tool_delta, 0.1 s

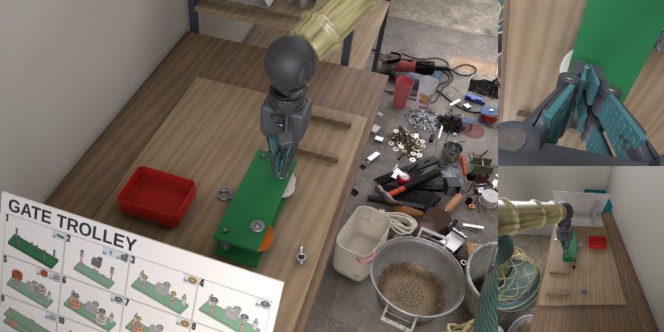R 72 771 764, 0 100 0, -94 0 34, 4. Camera 875, 1 72 70, 100 -1 0

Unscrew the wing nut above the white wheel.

R500500500500500500496
